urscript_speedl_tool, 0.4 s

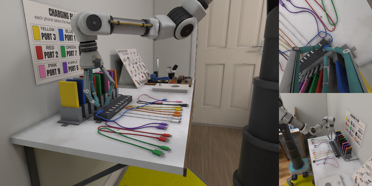R -162 214 682, 8 99 11, -100 8 2, 30, tips 0 -27 200, 6 3 199, -27 16 200. Base. Camera 286, 0 25 97, 100 2 0

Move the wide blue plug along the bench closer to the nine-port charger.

speedl(in_tool([-0.009, 0.002, 0.000, -0.06, 0.09, 0.32]), a=5)
rq_move(210)
set_thumb([0.000, 0.000, 0.000])
set_index([0.000, 0.000, 0.000])
set_middle([0.000, 0.000, 0.000])
set_base([0.000, 0.000, 0.000])
